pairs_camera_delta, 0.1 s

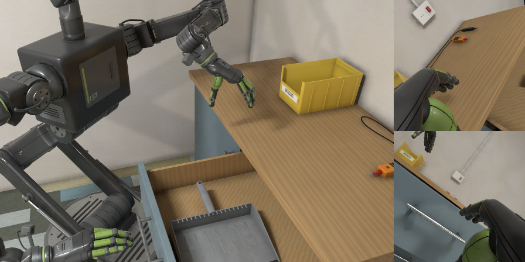R -202 290 888, 71 43 56, 64 -73 -24, 96, tips 15 -12 123, 21 106 124, 4 106 125, -13 107 122, -28 104 102. L 102 -82 1103, 12 87 48, -96 -2 29, 96, tips 15 12 123, 21 -106 124, 4 -106 125, -13 -107 122, -28 -104 103. Camera 814, 0 -83 -55

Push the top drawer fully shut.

R: position x=+2 y=+1 z=+4 thumb thumb_x=+0 thumb_y=+0 thumb_z=+0 index index_x=+0 index_y=+0 index_z=+0 middle middle_x=+0 middle_y=+0 middle_z=+0 ring ring_x=+0 ring_y=+0 ring_z=+0 | L: thumb thumb_x=+0 thumb_y=-1 thumb_z=+0 index index_x=+0 index_y=+0 index_z=+0 middle middle_x=+0 middle_y=+0 middle_z=+0 ring ring_x=+0 ring_y=+1 ring_z=+0 little little_x=+0 little_y=+0 little_z=+0
